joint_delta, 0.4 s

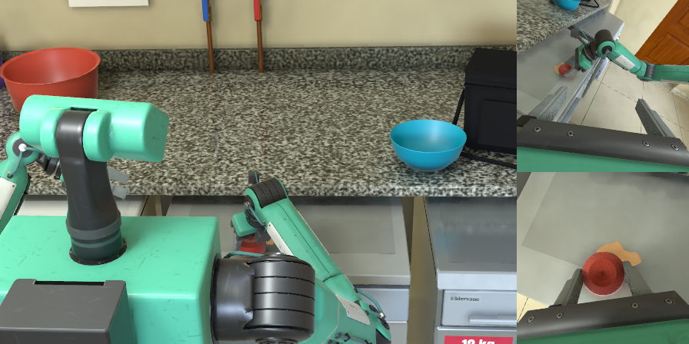R joints 42 20 -36 89 -145 80 7, 729 -131 32, 48 24 -84, 47 -88 1, 63. L joints 42 28 -16 110 -88 86 -15, 567 110 273, 10 -89 -45, -94 -23 24, 110. Torso joints 630. Camera -921 -344 1119, 87 10 -48, 9 -100 -5

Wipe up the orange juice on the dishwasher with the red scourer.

R514479487475489493507491
